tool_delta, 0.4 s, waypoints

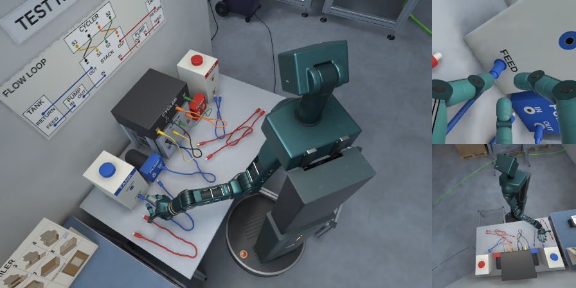R -382 1155 383, -80 40 45, 25 -46 85, 27, tips 0 -22 152, 19 11 152, -19 11 152. Base. Camera 2055, -6 86 50, 100 6 0

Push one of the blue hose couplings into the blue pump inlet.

R501500492500500500501t500500500i500500500m500500500 B500500500
